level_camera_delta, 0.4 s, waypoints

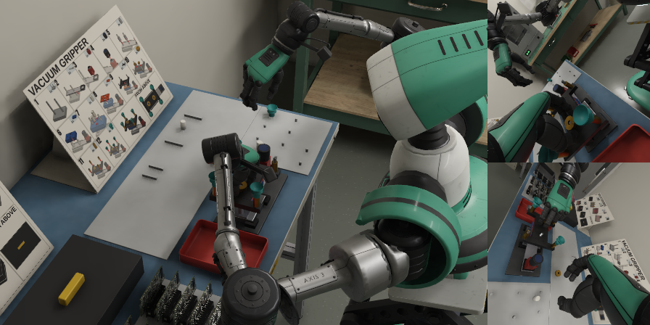R 47 996 1349, -10 99 14, -78 1 -63, 37, tips 15 21 124, 23 73 125, 7 73 126, -10 40 66, -21 39 59. L -2 1060 1117, -14 99 8, -49 0 -87, 26, tips 14 -28 124, 24 -69 126, 6 -70 125, -10 -40 62, -21 -40 56. Base. Camera 1169, 0 66 75, 100 0 0

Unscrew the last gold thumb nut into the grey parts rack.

R500500501500500500501t500500500i500500500m500500500r500500500l500500500 L499499502501582499494t501498500i499505500m500503500r500500504l500501504 B500500500
